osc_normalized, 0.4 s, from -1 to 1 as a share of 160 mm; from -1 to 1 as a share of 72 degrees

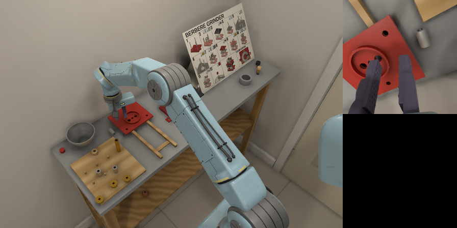R 690 -11 888, -15 5 -99, 29 96 0, 23. Base. Camera 19 331 1705, 49 -46 -74, -69 -73 0

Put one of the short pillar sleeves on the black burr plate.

[0.085, 0.240, -0.201, -0.006, -0.046, 0.144, 0.35, 0.000, 0.000, 0.000]
